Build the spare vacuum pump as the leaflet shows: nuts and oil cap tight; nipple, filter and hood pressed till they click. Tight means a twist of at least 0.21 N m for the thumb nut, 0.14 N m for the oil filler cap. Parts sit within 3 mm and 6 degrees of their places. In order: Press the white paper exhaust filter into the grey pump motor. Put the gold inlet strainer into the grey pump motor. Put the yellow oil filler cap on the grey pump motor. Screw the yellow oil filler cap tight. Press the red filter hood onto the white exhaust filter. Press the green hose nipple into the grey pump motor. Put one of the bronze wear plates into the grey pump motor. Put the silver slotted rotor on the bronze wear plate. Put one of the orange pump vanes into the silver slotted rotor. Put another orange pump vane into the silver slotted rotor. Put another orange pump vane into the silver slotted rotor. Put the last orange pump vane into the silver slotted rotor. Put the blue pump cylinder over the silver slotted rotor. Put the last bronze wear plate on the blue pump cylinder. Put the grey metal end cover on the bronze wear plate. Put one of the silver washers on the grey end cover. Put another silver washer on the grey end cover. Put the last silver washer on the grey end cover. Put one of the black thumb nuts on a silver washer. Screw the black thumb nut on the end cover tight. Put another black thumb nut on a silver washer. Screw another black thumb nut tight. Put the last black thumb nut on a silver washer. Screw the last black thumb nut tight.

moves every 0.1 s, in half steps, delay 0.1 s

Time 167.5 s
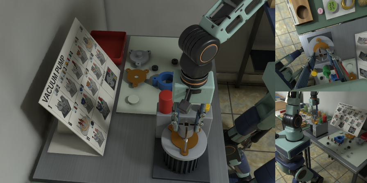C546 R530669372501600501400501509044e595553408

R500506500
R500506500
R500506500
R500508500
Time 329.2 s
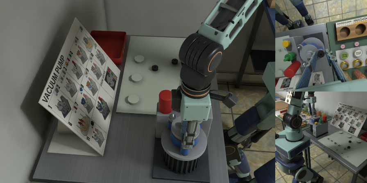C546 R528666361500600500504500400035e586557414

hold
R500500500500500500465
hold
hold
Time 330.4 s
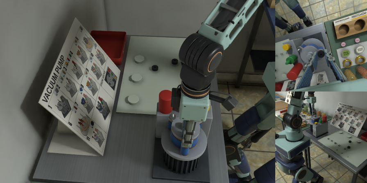C546 R529666361500600500475500403026e587556413

R498502499500588500500
R498502499500592500500
R498502499500594500500
R498502499500596500500
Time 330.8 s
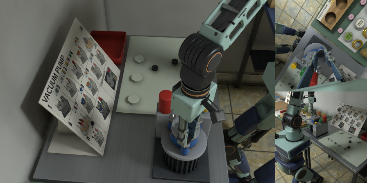C546 R529666361500600500419500442026e589556409

R498502499500594500500
R498502499500594500500
R498502499500594500500
R498502499500592500500
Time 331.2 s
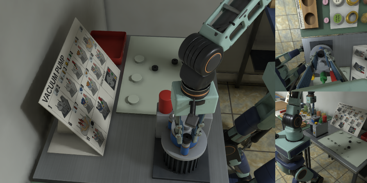C546 R528666360500600500400500510026e591555407

R498502499500592500500
R498500499500596500500
R498500499500596500500
R498502499500592500500
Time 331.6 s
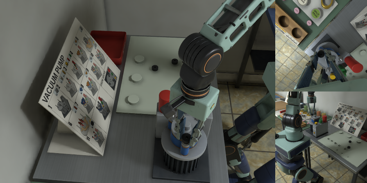C546 R528666360501600500431500572026e593555404

R498502499500594500500
R498502499502594501500
R498502499502594501500
R498502499500592500500
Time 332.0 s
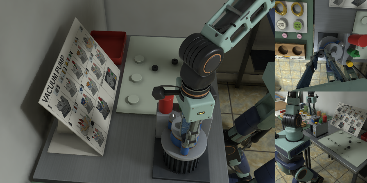C546 R528666361500600500494500600026e594555401

R498502499500594500500
R498502499500596500500
R498502499500596500500
R498502499502594501500
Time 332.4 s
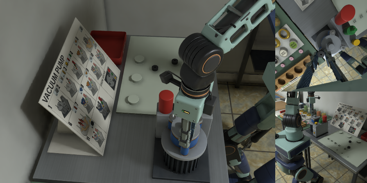C546 R528666361500600500561500579026e595555399

R498502499502594501500
R497502500500594500500
R497502500499592502500
R500502500500592500500
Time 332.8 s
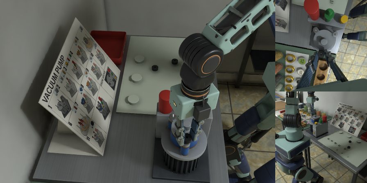C546 R528666361500600500598500520026e597555397

R500502500500588500500
R500502500500578500500
R500502500500558500500
R500502500502540501500
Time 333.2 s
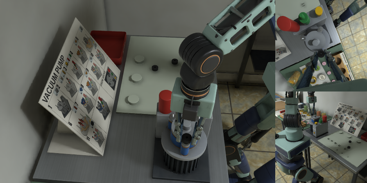C546 R528666361500600500593500464026e598555395

R500502500500522500500
R500500500500506500500
hold
hold
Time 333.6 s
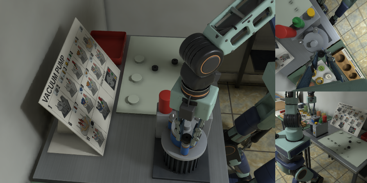C546 R528666361500600500589500455026e598555394

R500500500500500500514
R500500500500500500508
hold
hold
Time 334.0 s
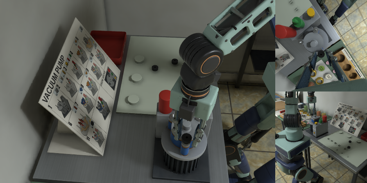C546 R528666361500600500589500455034e598555394

R500500500500494500500
R500500500500480500500
R500500500500460500500
R500500500500440500500
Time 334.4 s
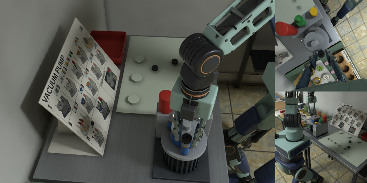C546 R528666361500600500595500469034e598555395

R500500500500422500500
R499500502500410500500
R500502500500400500500
R498500499500398500500
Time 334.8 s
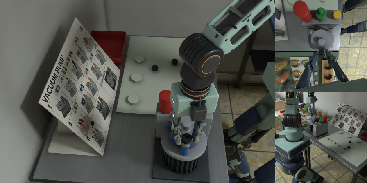C546 R528666361500600500594500535034e597555397

R500500500500398500500
R500500500500396500500
R500500500500398500500
R500500500500398500500
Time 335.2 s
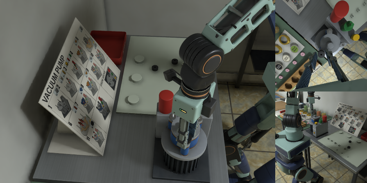C546 R528666361500600500543500591034e595555400

R500500500500396500500
R500500500500398500500
R500500500501396498500
R499500502501396498500
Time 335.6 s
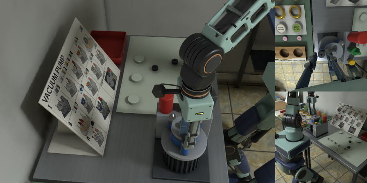C546 R528666360500600500466500594034e593555402

R499500502500396500500
R500500500500396500500
R500500500500396500500
R500502500500396500500
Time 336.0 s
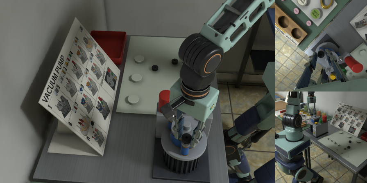C546 R528666360500600500410500543034e592555405

R500500500500396500500
R500500500500398500500
R500500500500396500500
R501500498500396500500
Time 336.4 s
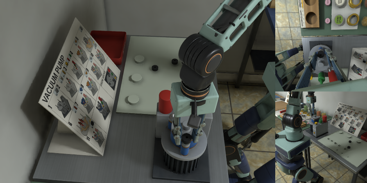C546 R528666360500600500406500466034e590555408

R501500498500396500500
R500500500500396500500
R500500503500398500500
R500500500500406500500
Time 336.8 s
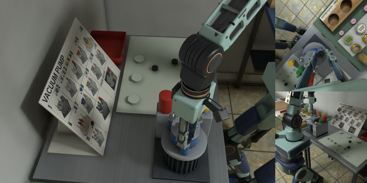C546 R528666361500600500457500410034e588556411

R500500500500420500500
R500500500500440500500
R500500500500460500500
R500500500500480500500
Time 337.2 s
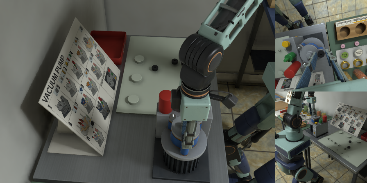C546 R529666361500600500503500400034e586557414

hold
hold
R500500497500502500465
hold
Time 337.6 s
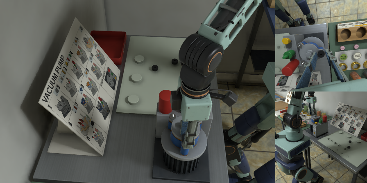C546 R528666361500600500506500400034e586557414

R500500500
hold
hold
hold
R500500500500504500500
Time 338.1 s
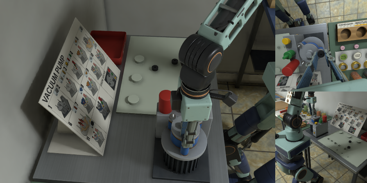C546 R528666361500600500505500400026e586557414

R500500500500520500500
R500502500500540500500
R500502500500560500500
R501502498500576500500
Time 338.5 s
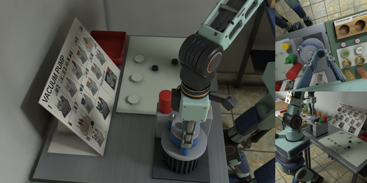C546 R528666361500600500477500403026e587556412

R501502498500586500500
R500502497500594500500
R500502497500594500500
R500502497500594500500
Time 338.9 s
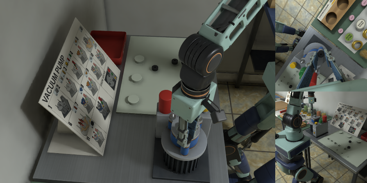C546 R528666361500600501421500439026e589556409

R500502497500592500500
R500502497500594500500
R500502497500596500500
R500502497500596500500
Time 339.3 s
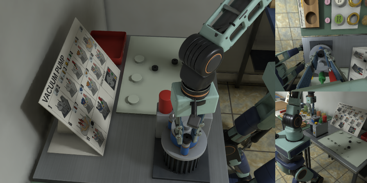C546 R528666361500600501400500505026e591555406

R497502497499596502500
R497500497499592502500
R497502497500594500500
R497500497500596500500
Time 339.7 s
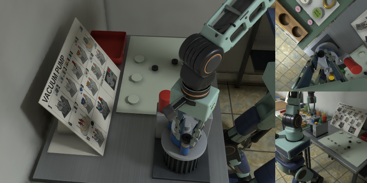C546 R528666361501600501428500570026e592555404

R497502497499592502500
R497500497499592502500
R497502497499594502500
R497502497500596500500
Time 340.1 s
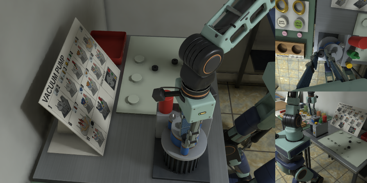C546 R528666361501600500491500600026e594555401

R496502499500594500500
R496500499500596500500
R497502500500596503500
R497502500500592503500
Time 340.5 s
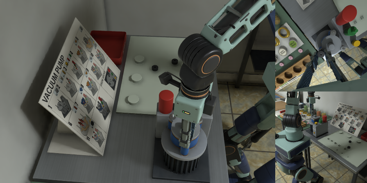C546 R528666361501600500551500586026e595555399

R497502500502594501500
R497502500500594500500
R497502500500596500500
R497500500500594500500
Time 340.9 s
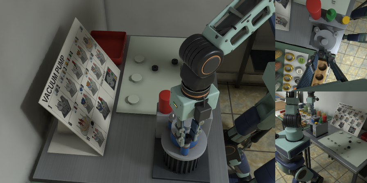C546 R528666361500600500597500523026e597555396

R497502500500588500500
R499502502502580501500
R499502502502564501500
R499502502500546500500
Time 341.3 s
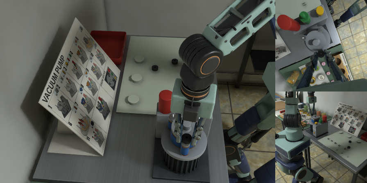C546 R528666361500600500594500465026e598555394

R500502500500524500500
hold
hold
R500502500500500500515
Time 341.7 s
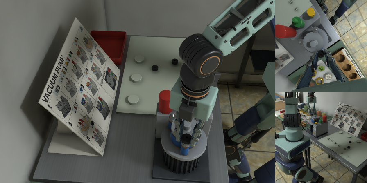C546 R528666361500600500589500455026e598555394

R500502500500500500508
hold
hold
R500498500500496500500
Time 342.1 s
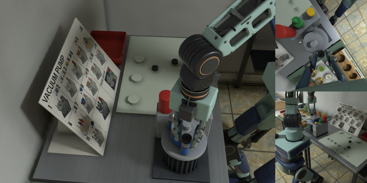C546 R528667361500600500589500454035e598555394

R500498500500482500500
R497500500500464500500
R498500499500444500500
R501500498500426500500
